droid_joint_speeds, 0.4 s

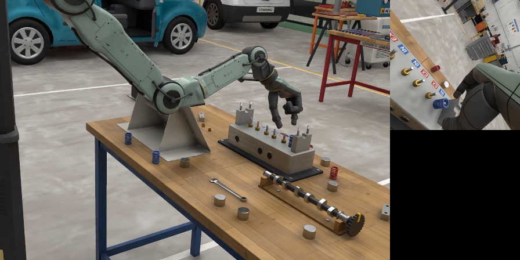R joints -7 38 74 -17 -73 -10, 820 34 1036, 7 -36 -93, 99 16 1, 30, tips 19 22 149, 19 90 150, 8 52 89, -13 49 79. Torso joints 740. Base. Camera -132 -1195 1549, 41 84 -35, 91 -42 7

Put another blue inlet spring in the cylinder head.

[0.02, -0.45, 0.89, 0.25, -0.48, 0.21, 0.74, 0.000, 0.000, 0.000, 0.000, 0.000, 0.000, 0.000, 0.000, 0.000, 0.000, 0.000, 0.000, 0.000, 0.000, 0.000, 0.000]
